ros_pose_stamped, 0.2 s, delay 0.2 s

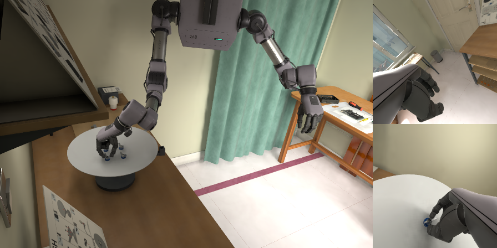R 572 -361 158, -1 1 -100, 9 -100 -1, 5, tips 15 32 124, 22 61 125, 5 43 74, -11 40 66, -27 38 60. L 461 419 307, 0 0 -100, -98 -20 0, 23, tips 15 -28 124, 22 -66 125, 5 -65 125, -11 -40 66, -27 -38 60. Base. Camera 1473 -63 857, -87 1 -50, -5 99 9
right_pose: {position: {x: 0.5720, y: -0.3611, z: 0.1582}, orientation: {x: -0.999, y: -0.043, z: 0.004, w: 0.003}}
right_gripper: {position: 0.0050}
right_thumb: {thumb_x: 0.0147, thumb_y: 0.0324, thumb_z: 0.1244}
right_index: {index_x: 0.0217, index_y: 0.0613, index_z: 0.1254}
right_middle: {middle_x: 0.0050, middle_y: 0.0434, middle_z: 0.0742}
right_ring: {ring_x: -0.0113, ring_y: 0.0399, ring_z: 0.0660}
right_little: {little_x: -0.0271, little_y: 0.0380, little_z: 0.0596}
left_pose: {position: {x: 0.4608, y: 0.4193, z: 0.3069}, orientation: {x: -0.773, y: 0.634, z: 0.000, w: 0.001}}
left_gripper: {position: 0.0230}
left_thumb: {thumb_x: 0.0152, thumb_y: -0.0279, thumb_z: 0.1238}
left_index: {index_x: 0.0222, index_y: -0.0662, index_z: 0.1251}
left_middle: {middle_x: 0.0050, middle_y: -0.0655, middle_z: 0.1252}
left_ring: {ring_x: -0.0113, ring_y: -0.0399, ring_z: 0.0659}
left_little: {little_x: -0.0270, little_y: -0.0376, little_z: 0.0596}
base: {forward: 0.0000, left: 0.0000, turn_left: 0.000}

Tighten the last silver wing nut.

right_pose: {position: {x: 0.5734, y: -0.3592, z: 0.1586}, orientation: {x: -0.979, y: 0.205, z: 0.001, w: 0.003}}
right_gripper: {position: 0.0000}
right_thumb: {thumb_x: 0.0161, thumb_y: 0.0375, thumb_z: 0.1229}
right_index: {index_x: 0.0216, index_y: 0.0557, index_z: 0.1242}
right_middle: {middle_x: 0.0050, middle_y: 0.0436, middle_z: 0.0727}
right_ring: {ring_x: -0.0113, ring_y: 0.0401, ring_z: 0.0645}
right_little: {little_x: -0.0271, little_y: 0.0378, little_z: 0.0581}
left_pose: {position: {x: 0.4614, y: 0.4193, z: 0.3072}, orientation: {x: -0.773, y: 0.634, z: 0.000, w: 0.001}}
left_thumb: {thumb_x: 0.0152, thumb_y: -0.0280, thumb_z: 0.1242}
left_index: {index_x: 0.0222, index_y: -0.0660, index_z: 0.1251}
left_middle: {middle_x: 0.0050, middle_y: -0.0654, middle_z: 0.1252}
left_ring: {ring_x: -0.0115, ring_y: -0.0398, ring_z: 0.0657}
left_little: {little_x: -0.0271, little_y: -0.0378, little_z: 0.0600}
